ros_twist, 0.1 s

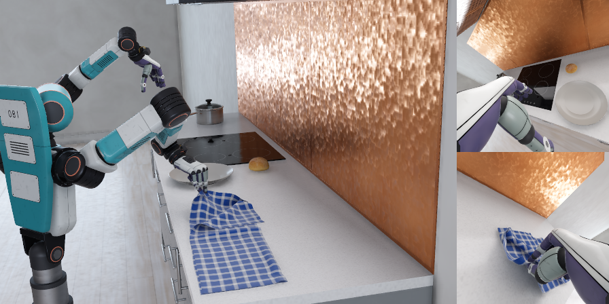R 392 -395 986, 0 -23 -97, 2 -97 23, 0, tips 11 43 121, 17 54 121, 7 33 70, -8 29 64, -17 31 57. L 560 -54 1314, 0 0 -100, -100 0 0, 93, tips 15 10 122, 21 -103 119, 4 -105 123, -13 -106 119, -28 -102 98. Camera -1073 -1524 1615, 79 55 -26, 56 -83 -5

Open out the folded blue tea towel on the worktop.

right_twist: {linear: {x: -0.001, y: 0.052, z: -0.094}, angular: {x: -0.07, y: -0.05, z: -0.06}}
right_gripper: {position: 0.000}
right_thumb: {thumb_x: 0.000, thumb_y: 0.000, thumb_z: 0.000}
right_index: {index_x: 0.000, index_y: 0.000, index_z: 0.000}
right_middle: {middle_x: 0.000, middle_y: 0.000, middle_z: 0.000}
right_ring: {ring_x: 0.000, ring_y: 0.000, ring_z: 0.000}
right_little: {little_x: 0.000, little_y: 0.000, little_z: 0.000}
left_twist: {linear: {x: 0.000, y: 0.000, z: 0.000}, angular: {x: 0.00, y: 0.00, z: 0.00}}
left_gripper: {position: 0.093}
left_thumb: {thumb_x: 0.000, thumb_y: 0.000, thumb_z: 0.000}
left_index: {index_x: 0.000, index_y: 0.000, index_z: 0.000}
left_middle: {middle_x: 0.000, middle_y: 0.000, middle_z: 0.000}
left_ring: {ring_x: 0.000, ring_y: 0.000, ring_z: 0.000}
left_little: {little_x: 0.000, little_y: 0.000, little_z: 0.000}
